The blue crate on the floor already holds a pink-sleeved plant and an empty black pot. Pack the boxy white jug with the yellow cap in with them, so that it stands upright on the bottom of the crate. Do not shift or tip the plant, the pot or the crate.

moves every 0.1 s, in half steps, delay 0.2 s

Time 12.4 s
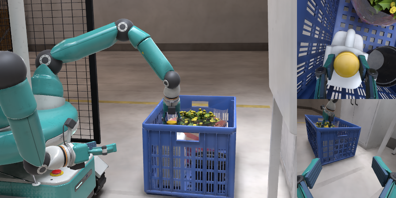C513 R463604524573507568568483429096e416532459 L523624637502593537600500494046e474519635

hold
hold
L498502499500500500524
hold
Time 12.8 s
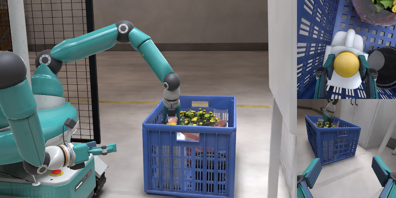C513 R463604524573507568568483429096e416532459 L523625638502593538600500494046e474520635

hold
hold
hold
hold
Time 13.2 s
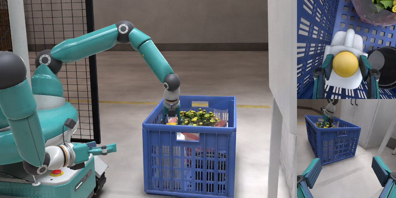C513 R463604524573507568568483429096e416532459 L523625637502593538600500494063e475520634

L498494499
L498470496
L498442490
L499418486
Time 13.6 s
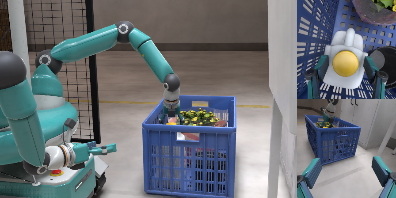C513 R463604524573507568568483429096e416532459 L523623637502593538600500494070e474519634

L499406483
L499398483
L499400483
L499414486
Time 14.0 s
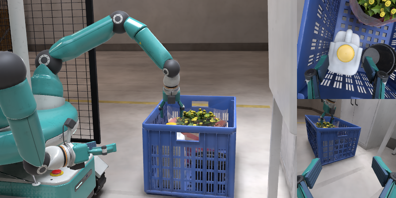C513 R463604524573507568568483429096e416532459 L523605634503593538600500494070e468507633

L499432489
L500462494
L500484497
hold
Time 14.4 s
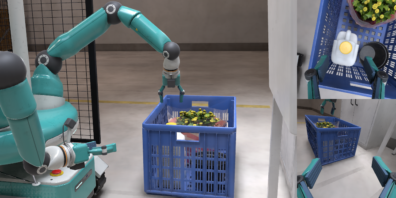C513 R463604524573507568568483429096e416532459 L523591631502593538600500494070e464500632

hold
hold
hold
hold
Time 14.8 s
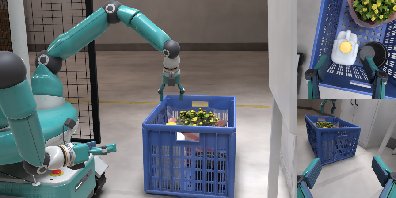C513 R463604524573507568568483429096e416532459 L523591631502593538600500494070e464500632

hold
hold
hold
hold
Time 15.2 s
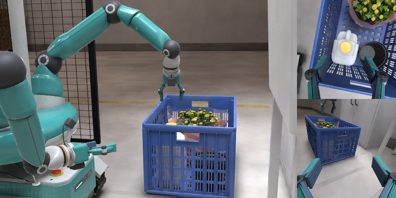C513 R463604524573507568568483429096e416532459 L523591631502593538600500494070e464500632

hold
hold
hold
hold
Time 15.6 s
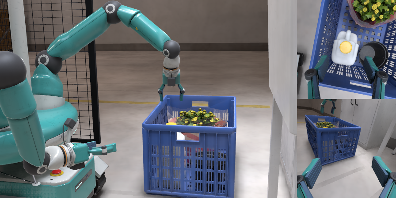C513 R463604524573507568568483429096e416532459 L523591631502593538600500494070e464500632

done
